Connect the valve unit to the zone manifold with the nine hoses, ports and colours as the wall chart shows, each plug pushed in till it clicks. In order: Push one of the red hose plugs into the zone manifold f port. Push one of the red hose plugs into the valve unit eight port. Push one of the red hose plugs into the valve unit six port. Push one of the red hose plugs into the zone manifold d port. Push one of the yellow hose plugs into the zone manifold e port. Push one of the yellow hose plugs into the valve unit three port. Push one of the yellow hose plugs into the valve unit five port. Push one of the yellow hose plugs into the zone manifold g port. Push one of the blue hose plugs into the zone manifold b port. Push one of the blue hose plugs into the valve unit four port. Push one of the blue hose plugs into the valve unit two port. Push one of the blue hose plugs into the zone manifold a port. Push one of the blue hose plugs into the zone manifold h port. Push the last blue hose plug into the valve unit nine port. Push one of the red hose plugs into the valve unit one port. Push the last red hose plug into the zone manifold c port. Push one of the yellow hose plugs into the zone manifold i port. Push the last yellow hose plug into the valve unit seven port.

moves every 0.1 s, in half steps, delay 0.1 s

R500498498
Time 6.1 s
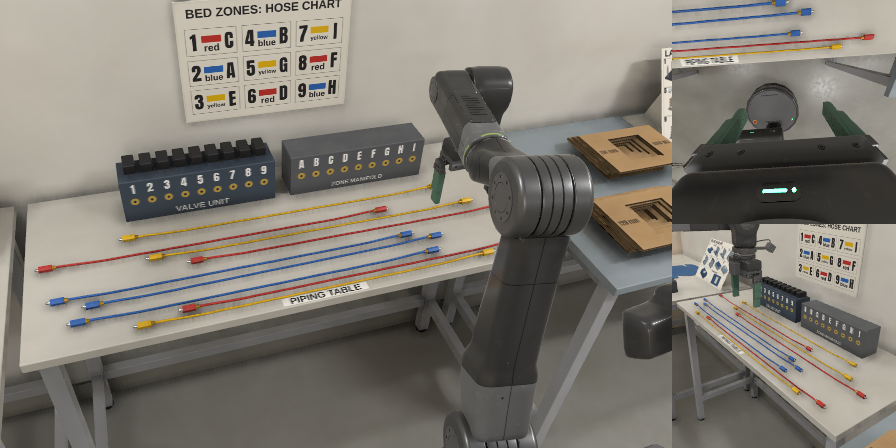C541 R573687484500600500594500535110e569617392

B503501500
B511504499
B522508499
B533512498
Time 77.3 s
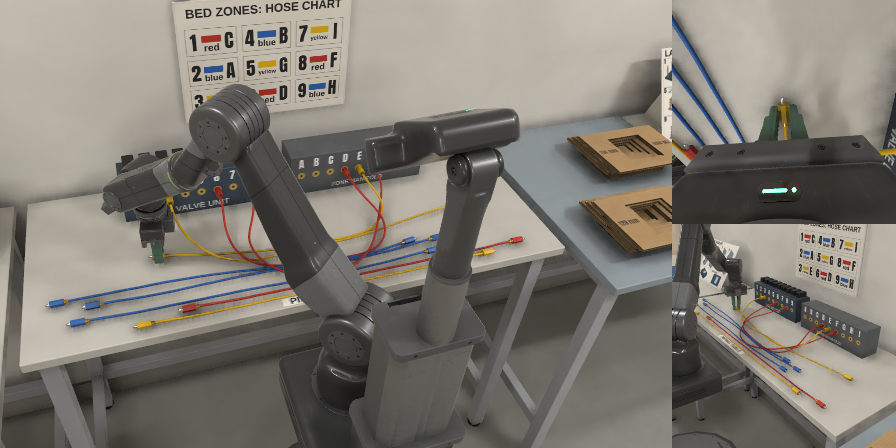C541 R411754501500600500483500599015e466635456

R507458504500518500500
R508452508500532500500
R515448513500544500500
R521448520500548500500
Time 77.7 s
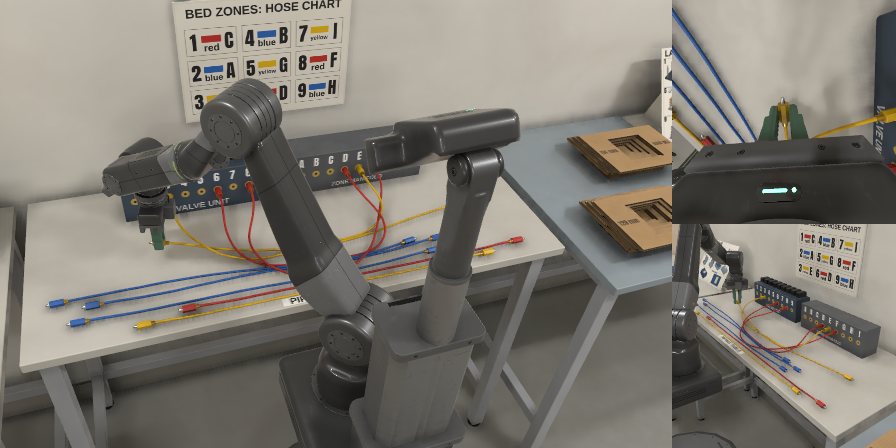C541 R412745502500600500497500600015e471631455

R527454527500550500500
R534466533500552500500
R540476540500552500500
R541486542500550500500
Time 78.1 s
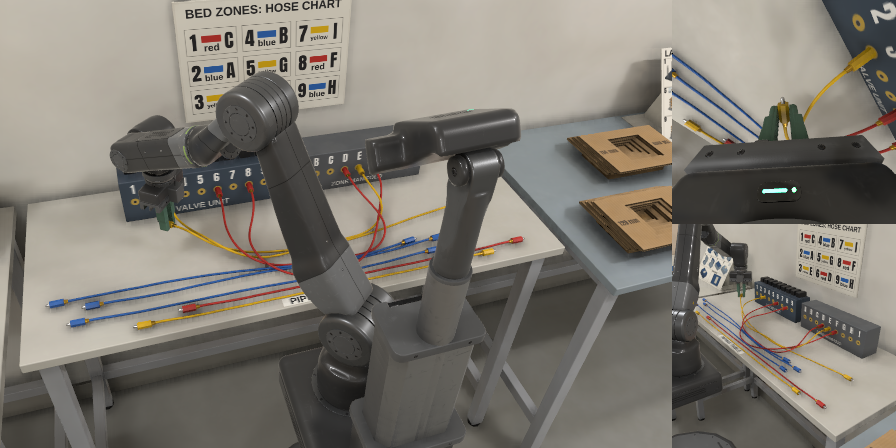C541 R418735508500600500534500594015e477628455

R543494543500550498500
R543500545501552498500
R542502546502552500500
R539504544500550500500
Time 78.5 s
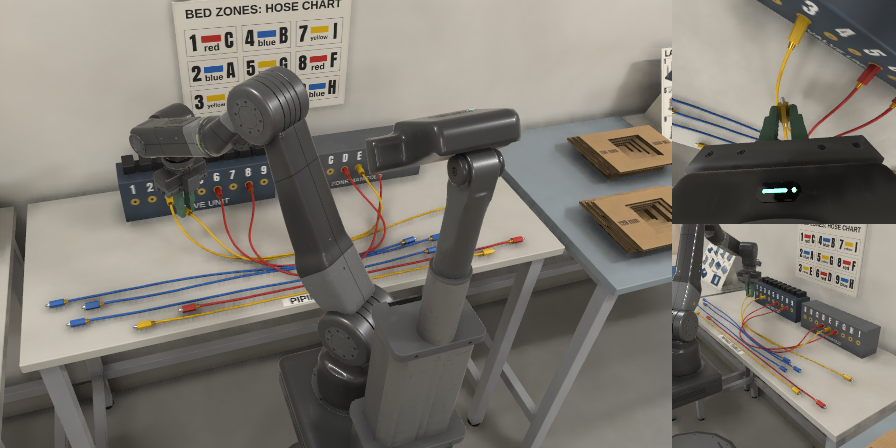C541 R426734518500600500567500574015e480628459

R537508545500550500500
R529514545500546500500
R517520539502540500500
R504526534502526500500
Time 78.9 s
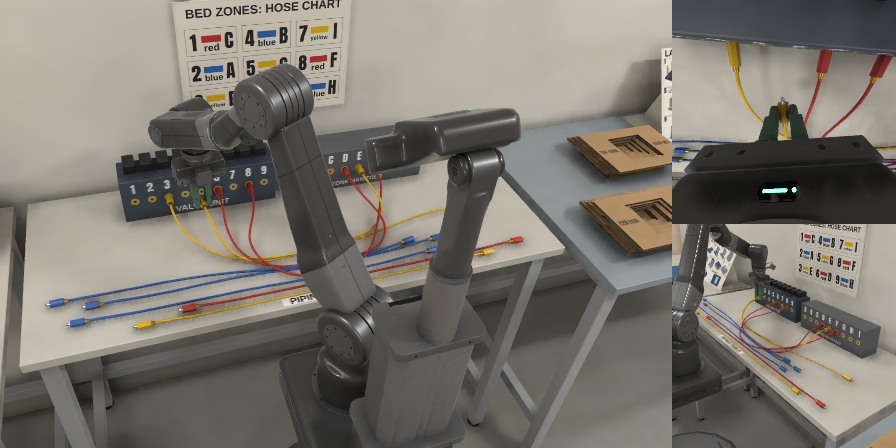C541 R434736528500600499590500544015e481629465

R495528530
R491524531500502500500
R490514529
R496504517
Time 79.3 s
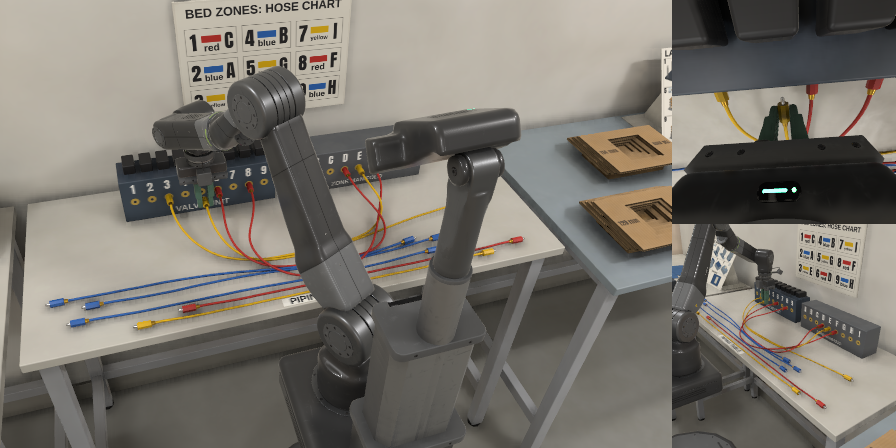C541 R433742536501600500594499533015e478634471

R501500504500500502500
hold
hold
R497498507
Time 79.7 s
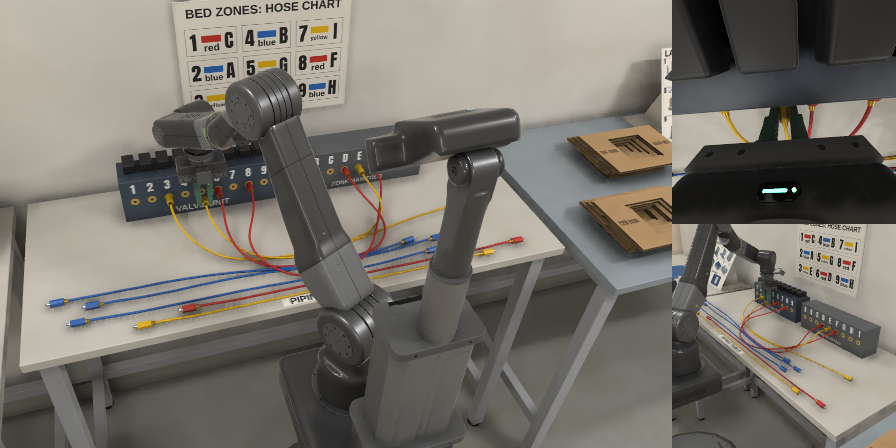C541 R432743538500600500595500533015e477635473

R495498515
R494498518
R496498517
R494498520
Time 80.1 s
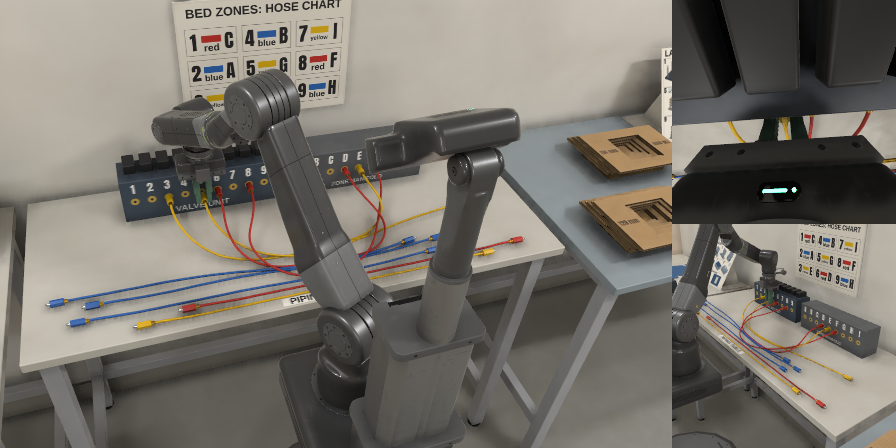C541 R431743541500600500594500533015e476636475

R493498524
R495498522
hold
R499498504
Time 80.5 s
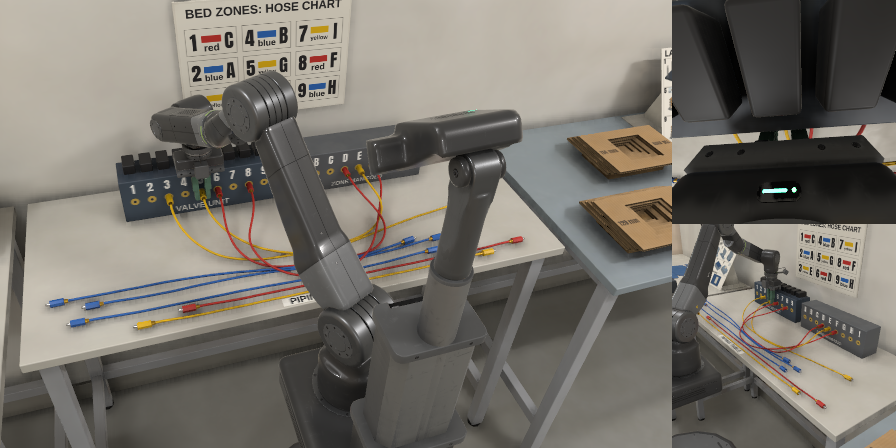C541 R430743544500600500594500533015e474638477

R501498498
hold
hold
hold
